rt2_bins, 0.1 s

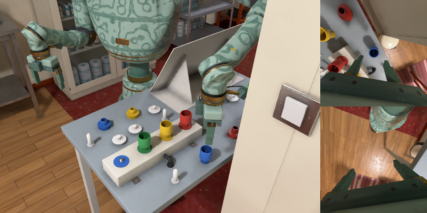R 332 -249 84, 0 0 -100, 0 100 0, 110. L 447 427 120, 0 0 -100, 96 28 0, 58. Base. Camera 1072 511 675, -75 -28 -60, -35 94 -1

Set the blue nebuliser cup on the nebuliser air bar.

0 128 128 128 128 128 128 0 128 128 126 128 128 128 120 128 128 128
